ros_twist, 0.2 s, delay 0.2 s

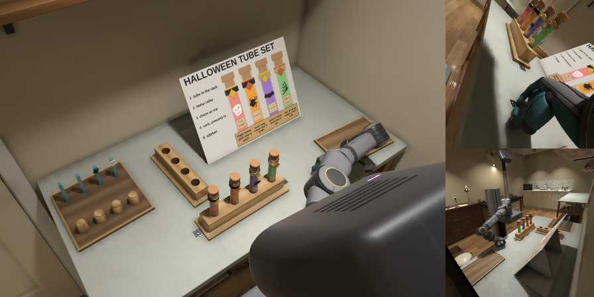R 363 -401 -2, 5 6 -100, 63 78 8, 4, tips 14 26 90, 15 49 92, 6 37 58. Base. Camera -67 304 960, 55 -39 -74, -58 -82 0

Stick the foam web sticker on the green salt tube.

twist: {linear: {x: 0.000, y: -0.001, z: 0.006}, angular: {x: 0.00, y: 0.00, z: 0.00}}
gripper: {position: 0.003}
thumb: {thumb_x: 0.000, thumb_y: 0.000, thumb_z: 0.000}
index: {index_x: 0.000, index_y: 0.000, index_z: 0.000}
middle: {middle_x: 0.000, middle_y: 0.000, middle_z: 0.000}
cmd_vel: {linear: {x: 0.000, y: 0.000}, angular: {z: 0.00}}
